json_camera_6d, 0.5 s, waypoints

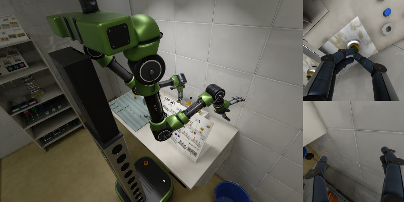R 506 52 885, 88 16 45, 33 -88 -34, 126, tips 0 -75 146, 12 74 147, -12 74 147. L 257 -27 1316, 12 81 57, -1 -57 82, 0, tips 0 8 145, 12 -8 146, -12 -5 145. Base. Camera 939, -12 -78 -61
{"right": {"position": [0.506, 0.052, 0.885], "rotation": [-0.344, -0.445, 0.827, 0.329, -0.882, -0.337], "gripper": 0.126, "thumb": [0.000, -0.075, 0.146], "index": [0.012, 0.074, 0.147], "middle": [-0.012, 0.074, 0.147]}, "left": {"position": [0.257, -0.027, 1.316], "rotation": [-0.993, 0.102, 0.063, -0.007, -0.575, 0.818], "gripper": 0.000, "thumb": [0.000, 0.008, 0.145], "index": [0.012, -0.008, 0.146], "middle": [-0.012, -0.005, 0.145]}, "base": [0.000, 0.000, 0.000]}

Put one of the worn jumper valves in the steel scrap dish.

{"right": {"position": [0.506, 0.052, 0.885], "rotation": [-0.344, -0.445, 0.827, 0.329, -0.882, -0.337], "gripper": 0.126, "thumb": [0.000, -0.075, 0.146], "index": [0.012, 0.074, 0.147], "middle": [-0.012, 0.074, 0.147]}, "left": {"position": [0.224, -0.066, 1.323], "rotation": [-0.993, 0.100, 0.062, -0.008, -0.579, 0.815], "gripper": 0.000, "thumb": [0.000, 0.006, 0.143], "index": [0.012, -0.004, 0.145], "middle": [-0.012, -0.005, 0.145]}, "base": [0.000, 0.000, 0.000]}
